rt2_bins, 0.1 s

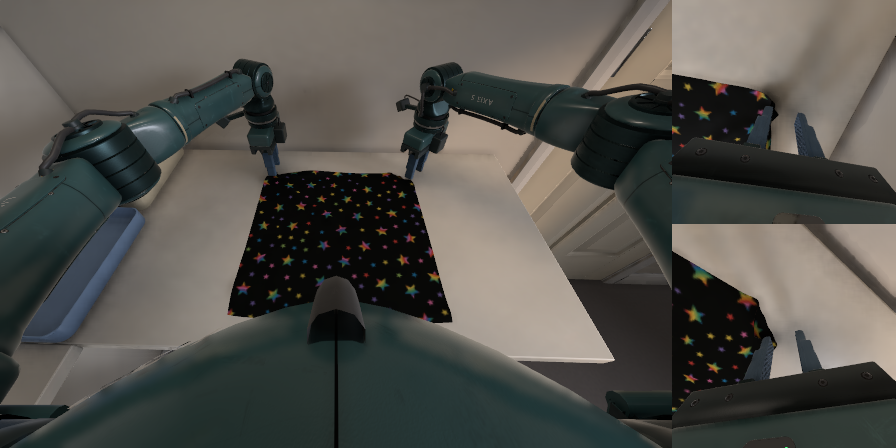R 613 -199 829, 0 0 -100, 72 -70 0, 32. L 630 161 830, 0 0 -100, 100 -6 0, 32. Base. Head 0 52. Camera 105 0 1248, 62 0 -78, 0 -100 0

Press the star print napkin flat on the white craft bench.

0 129 126 131 128 128 128 180 128 129 130 128 128 128 180 128 128 128 128 128
